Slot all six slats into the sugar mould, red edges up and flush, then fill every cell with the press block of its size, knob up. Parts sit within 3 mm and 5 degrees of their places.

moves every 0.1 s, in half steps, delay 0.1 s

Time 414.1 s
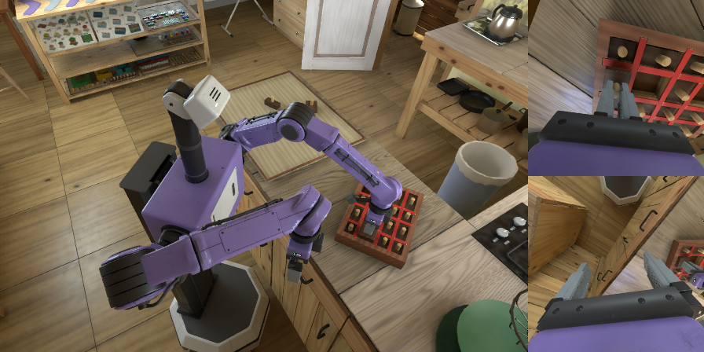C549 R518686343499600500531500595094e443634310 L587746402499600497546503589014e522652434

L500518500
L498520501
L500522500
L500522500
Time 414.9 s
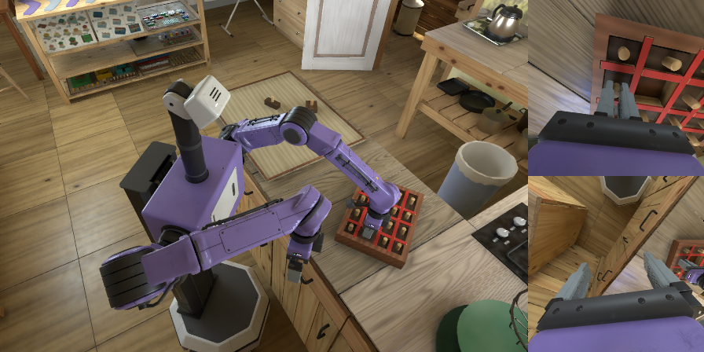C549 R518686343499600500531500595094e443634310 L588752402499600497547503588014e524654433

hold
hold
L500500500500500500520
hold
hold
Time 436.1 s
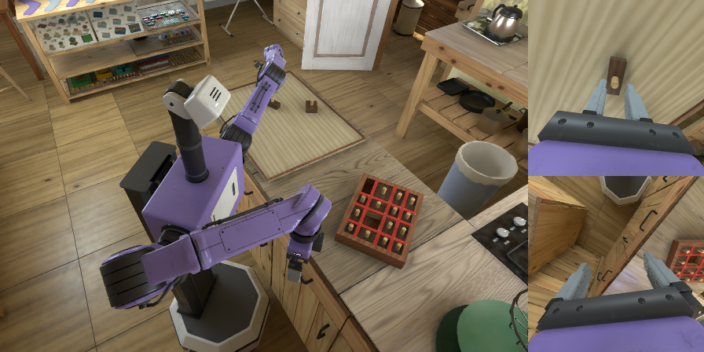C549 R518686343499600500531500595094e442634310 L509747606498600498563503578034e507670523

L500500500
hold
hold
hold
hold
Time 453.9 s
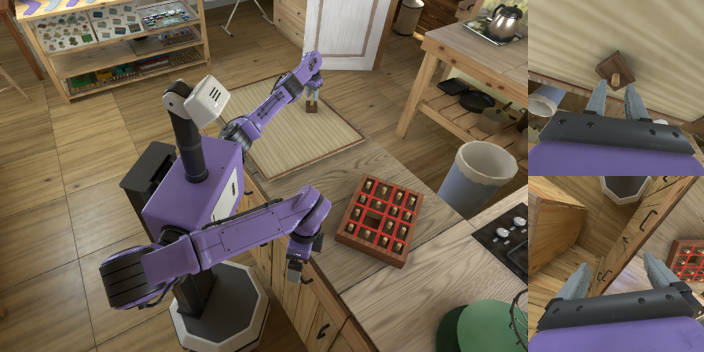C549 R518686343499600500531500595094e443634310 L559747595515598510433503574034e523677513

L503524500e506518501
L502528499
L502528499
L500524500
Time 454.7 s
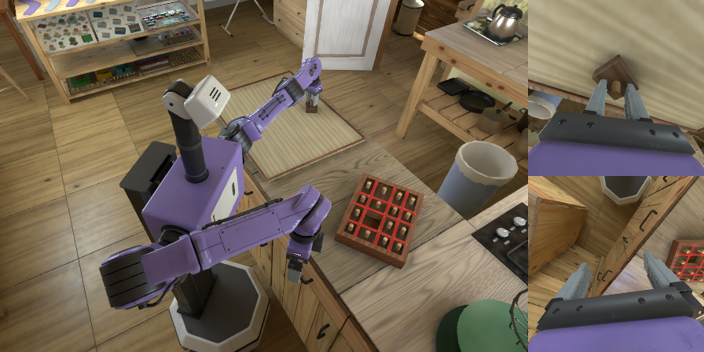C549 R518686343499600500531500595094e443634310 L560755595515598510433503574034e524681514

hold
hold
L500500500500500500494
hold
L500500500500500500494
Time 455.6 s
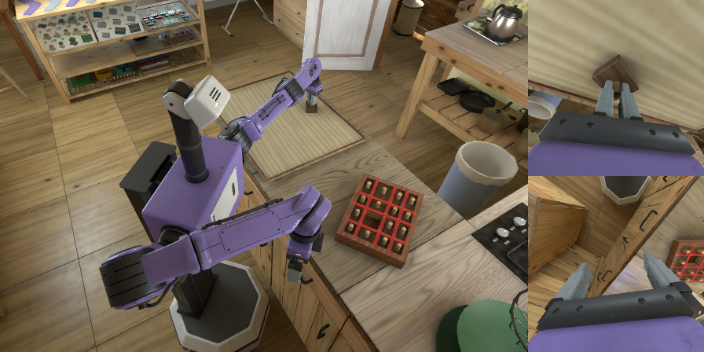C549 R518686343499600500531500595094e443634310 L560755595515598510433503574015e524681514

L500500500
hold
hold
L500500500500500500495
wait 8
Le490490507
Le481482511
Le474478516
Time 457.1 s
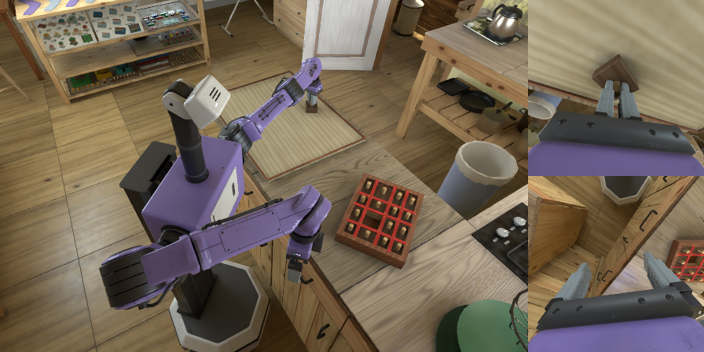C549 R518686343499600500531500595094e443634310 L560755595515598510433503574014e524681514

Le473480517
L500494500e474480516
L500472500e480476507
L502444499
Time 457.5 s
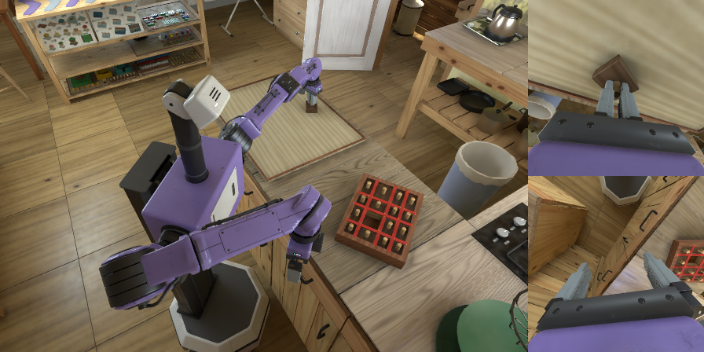C549 R518686343499600500531500595094e443634310 L560755595514598510433503574014e519678517

L502408499
L505388489
L509396461500504500500
L515422428500506500500
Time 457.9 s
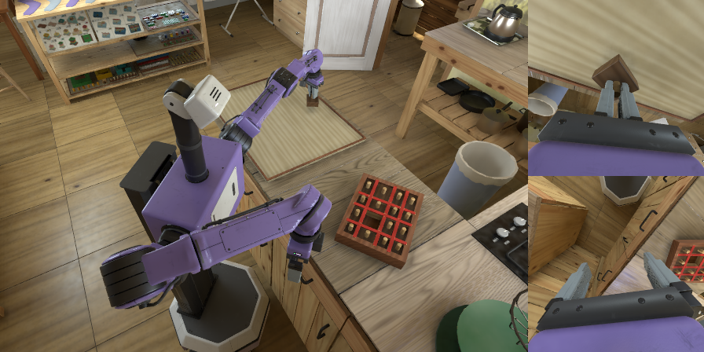C549 R518686343499600500531500595094e443634310 L560745595515598510433503574014e517671517

L522456396501508502500
L525480377500508503500
L525494367498510501500
L526500364498510501500e516440398
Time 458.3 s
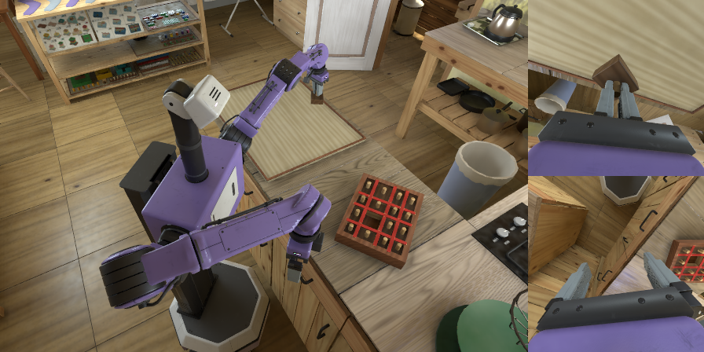C549 R518686343499600500531500595094e443634310 L563732581515598510436502577014e519656503

L527500363498510501500
L527500363498510501500
L526502361498510501500
L525502362498510501500
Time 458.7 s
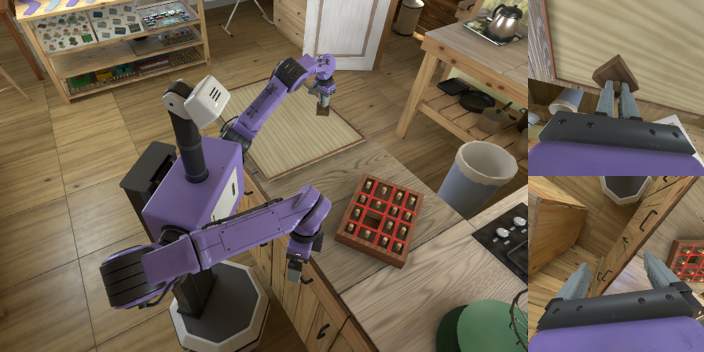C549 R518686343499600500531500595094e443634310 L568732558516598509441502580014e521646486

L525500362498510501500e494474406
L527500363498510501500e493480407
L530502363498510501500e491486408
L530504363498510501500e489488412
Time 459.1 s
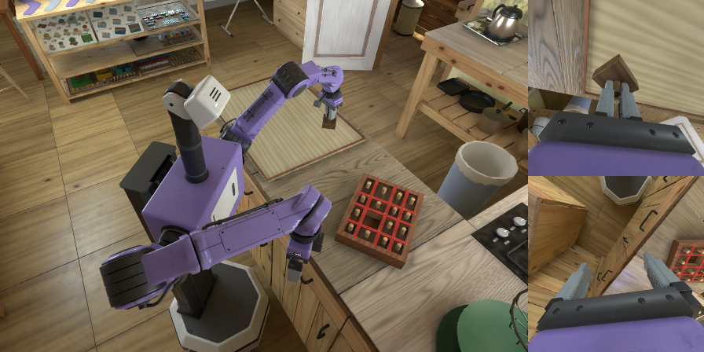C549 R518686343499600500531500595094e443634310 L572732534516598508445502584014e520641470

L529504364498510501500e484492416
L526502364498510501500e482494420
L527502365498510501500e481500422
L528502367498510501500e481504425
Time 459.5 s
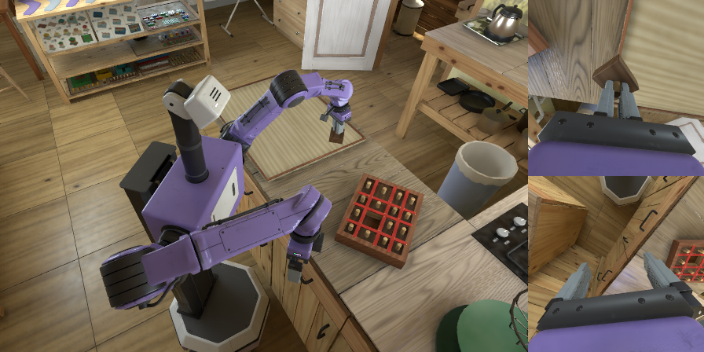C549 R518686343499600500531500595094e443634310 L577732511516598507450502587014e517639455

L529504364498510501500
L530504363498510501500
L529502364498510501500e473498455
L527500365500510500500e474492474
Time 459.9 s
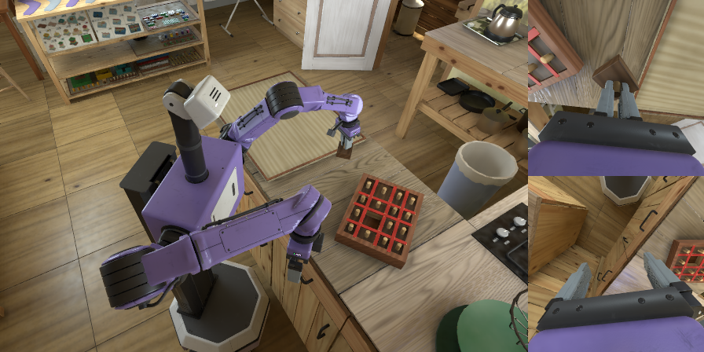C549 R518686343499600500531500595094e443634310 L582732489516599506455502589014e513640442

L526500368499510498500e476488487
L526500368499510498500e482490496
L528502367497510500500e490494503
L528500367498510501500e499496508
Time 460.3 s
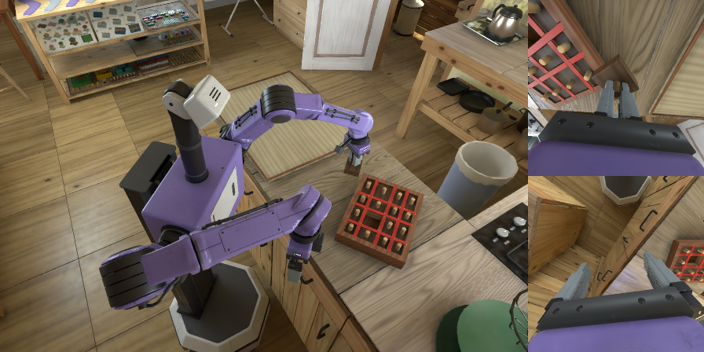C549 R518686343499600500531500595094e443634310 L586732466517598505460502592014e509639438

L530500366498510501500e507504503
L528500367500510500500e514508500
L529502369499510498500e520514498
L529504371499510498500e527518496
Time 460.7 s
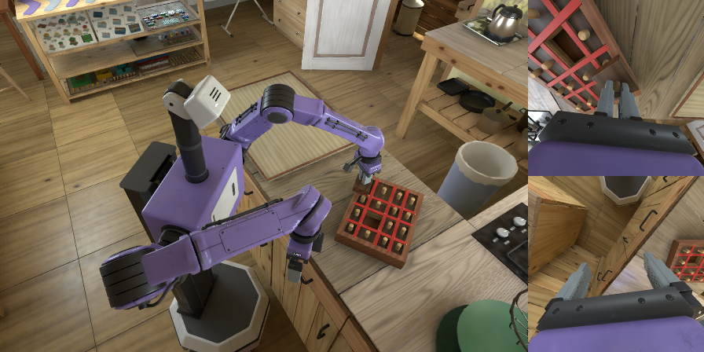C549 R518686343499600500531500595094e443634310 L591732443516599504466502594014e510639438

L527514375497508500500e531528488
L522528389497508500500e536534484
L515544425e533532491
L509548461e528526497
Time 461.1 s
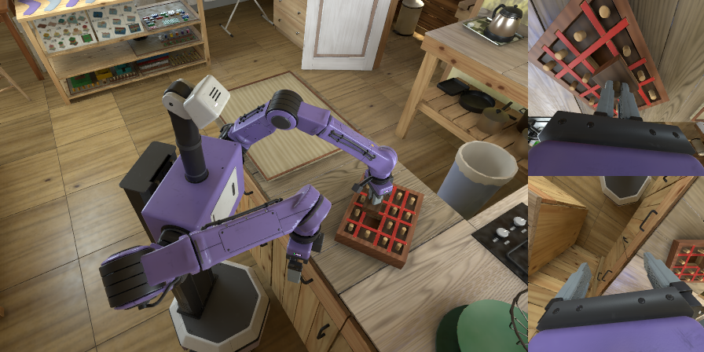C549 R518686343499600500531500595094e443634310 L595735421517599503471502596014e515643436

L503536490
hold
L498504501500500500500
hold
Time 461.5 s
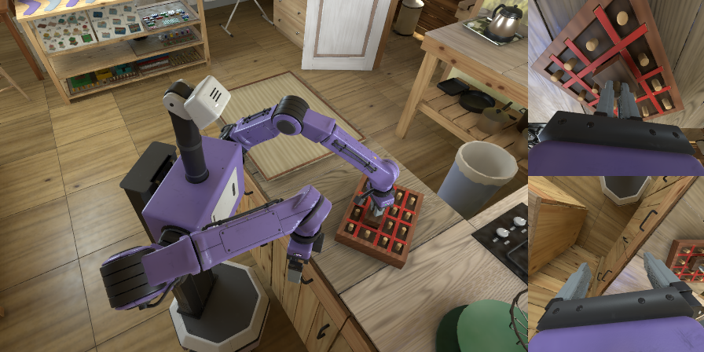C549 R518686343499600500531500595094e443634310 L597741417517599502472503596014e518647436

hold
hold
hold
hold
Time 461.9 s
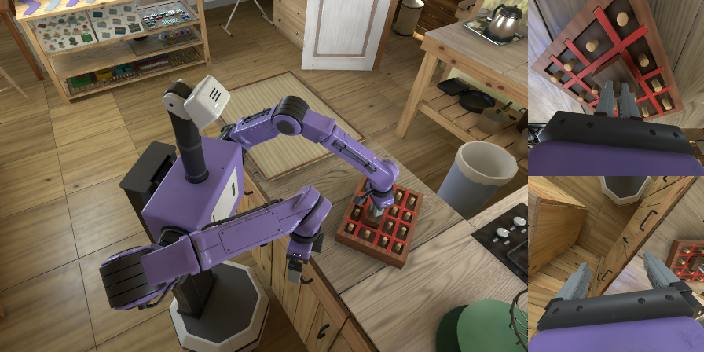C549 R518686343499600500531500595094e442634310 L596741416517599502472503596014e518647435

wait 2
L501500502
L501502502
L501506502
L501508502
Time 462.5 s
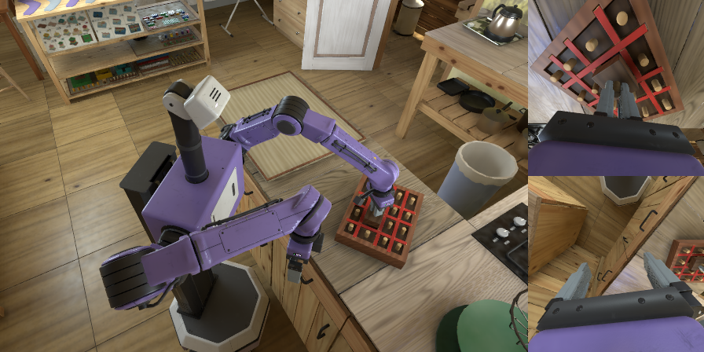C549 R518686343499600500531500595094e443634310 L597741417517599502472503596014e519647436

L500510500
L500510500
L500510500
L500510500
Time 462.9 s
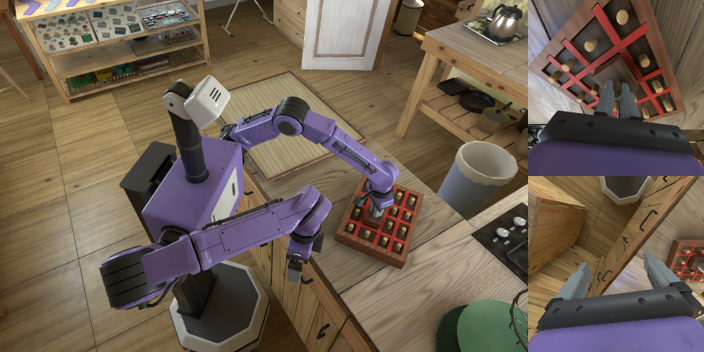C549 R518686343499600500531500595094e443634310 L597743417517599502472503596014e519648435

L500508500
L500506500
hold
hold
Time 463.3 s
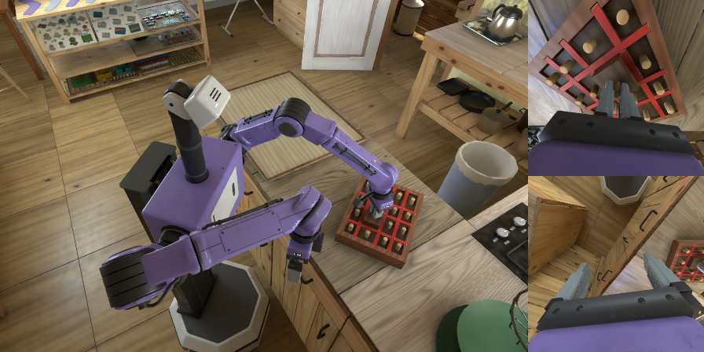C549 R518686343499600500531500595094e443634310 L597744417517599502472503596014e520648435

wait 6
L500502500
L498506501
L498512501
L498514501
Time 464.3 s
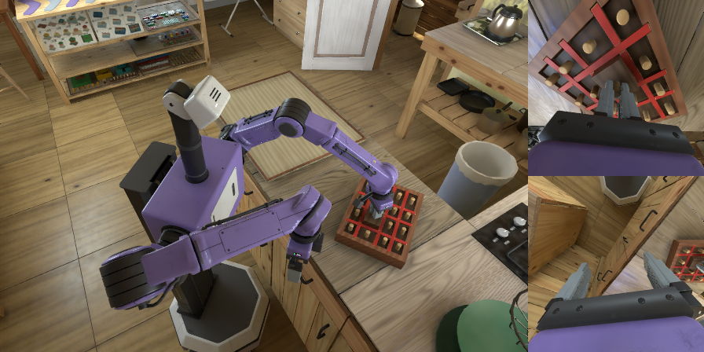C549 R518686343499600500531500595094e443634310 L597745417517599502472503596014e520649435

L500516500
L500518500
L500520500
L500520500
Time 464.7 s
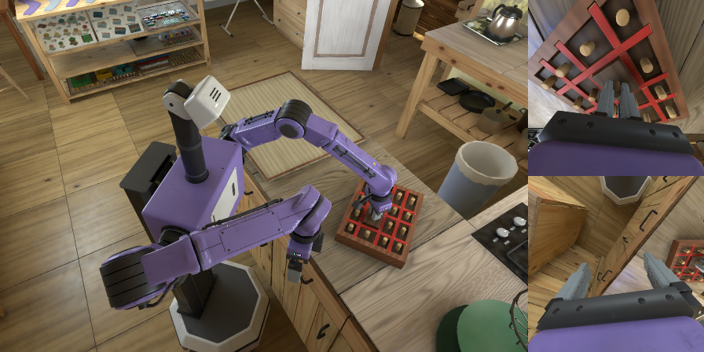C549 R518686343499600500531500595094e443634310 L597748417517599502472503596014e521650435

L501518502
L500516500
L500514500
L498510501
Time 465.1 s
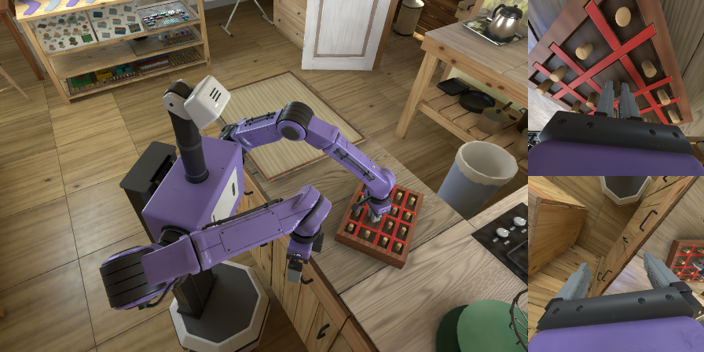C549 R518686343499600500531500595094e443634310 L597751417517599502472503596014e522651434

L498506501
hold
hold
hold
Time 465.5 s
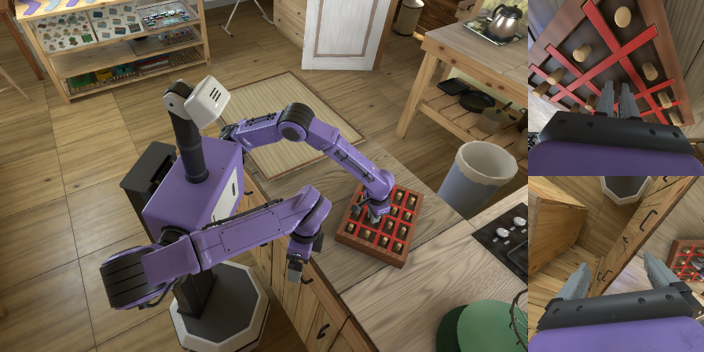C549 R518686343499600500531500595094e443634310 L597753417517599502472503596014e522652434

L500500500500500500520
hold
hold
hold
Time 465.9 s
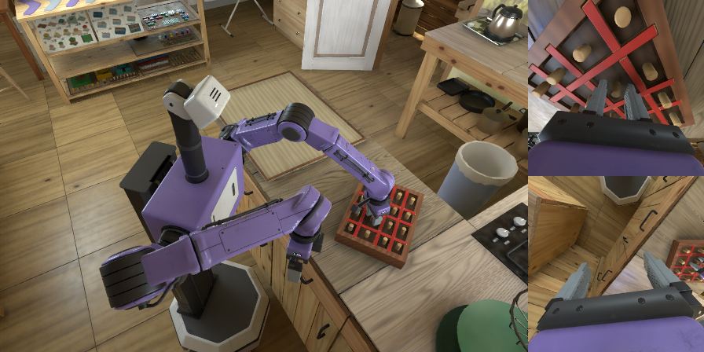C549 R518686343499600500531500595094e443634310 L597753417517599502472503596034e522652434

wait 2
L500484500
L500466500
L500442500
L498428501500502500510
L492418506500508503500
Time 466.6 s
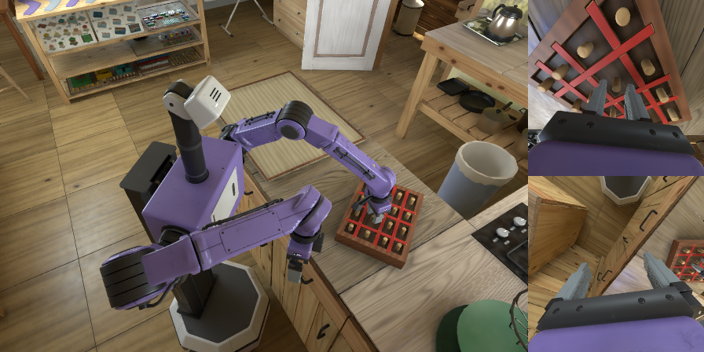C549 R518686343499600500531500595094e443634310 L597748417517599502472503596034e521650435

L484416512499516506514
L476420517498526511500
L471426521498532514515
L469430525498536514500
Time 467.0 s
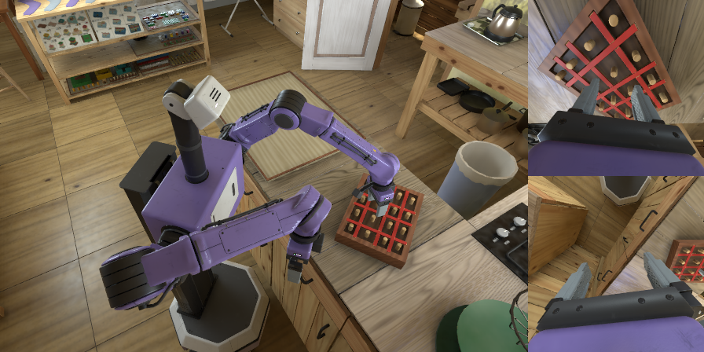C549 R518686343499600500531500595094e443634310 L595736418516599501478503597058e516643439

L465430527499538516514
L464430528500538514500
L464432528500538514507
L469444522501532512500
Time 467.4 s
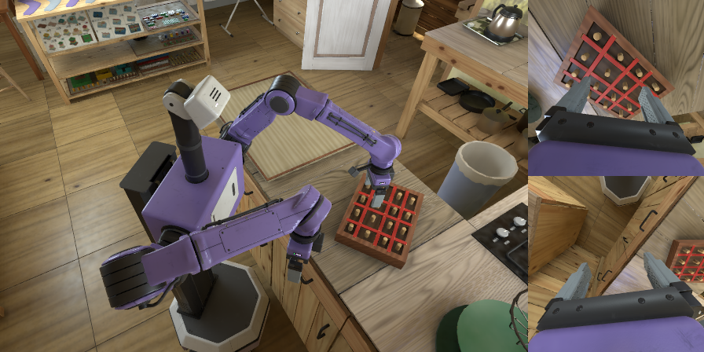C549 R518686343499600500531500595094e443634310 L589722423506600497501503600087e513637449

L477458516501524512500
L487476509
hold
hold
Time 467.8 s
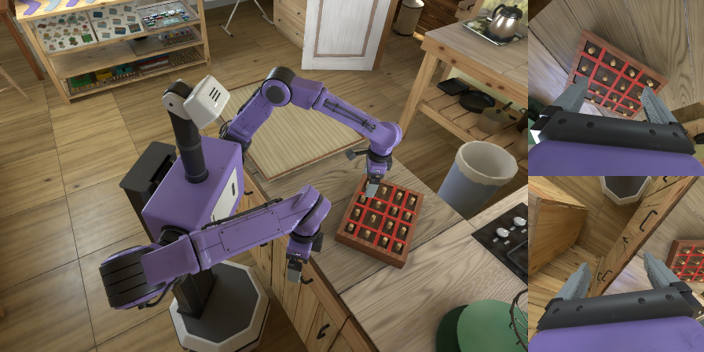C549 R518686343499600500531500595094e443634310 L585713427500600497517503599094e511635454

hold
hold
hold
hold
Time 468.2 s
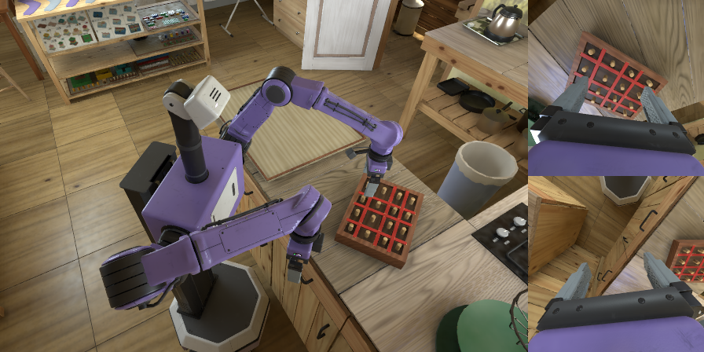C549 R518686343499600500531500595094e443634310 L584713427499600497517503599094e511635454

hold
hold
hold
hold
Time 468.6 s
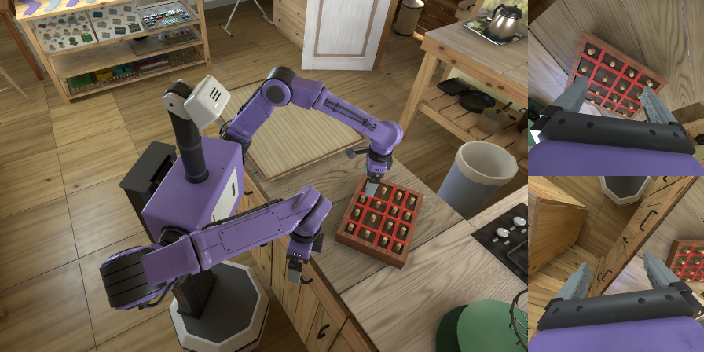C549 R518686343499600500531500595094e443634310 L584713427499600497517503599094e511635454

done
